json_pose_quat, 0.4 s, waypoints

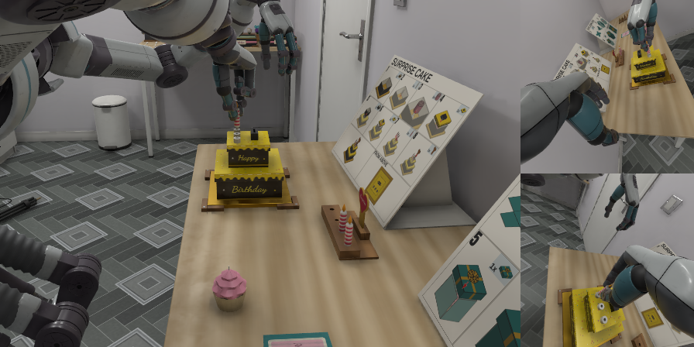R 581 -37 962, 4 5 -100, 64 76 6, 0, tips 22 45 153, 25 71 154, 9 56 78. L 716 240 1004, 0 0 -100, -37 93 0, 68, tips 22 -14 153, 30 -102 155, 6 -102 154. Base. Camera 487 -1012 1239, 14 91 -40, 99 -15 0
{"right": {"position": [0.581, -0.037, 0.962], "rotation": [0.012, 0.344, 0.938, 0.030], "gripper": 0.000, "thumb": [0.022, 0.045, 0.153], "index": [0.025, 0.071, 0.154], "middle": [0.009, 0.056, 0.078]}, "left": {"position": [0.716, 0.240, 1.004], "rotation": [0.001, -0.190, 0.982, -0.002], "gripper": 0.068, "thumb": [0.022, -0.014, 0.153], "index": [0.030, -0.102, 0.155], "middle": [0.006, -0.102, 0.154]}, "base": [0.000, 0.000, 0.000]}

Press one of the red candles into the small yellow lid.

{"right": {"position": [0.580, -0.037, 0.960], "thumb": [0.024, 0.059, 0.148], "index": [0.027, 0.056, 0.149]}, "left": {"position": [0.716, 0.240, 1.003], "thumb": [0.021, -0.014, 0.153]}}
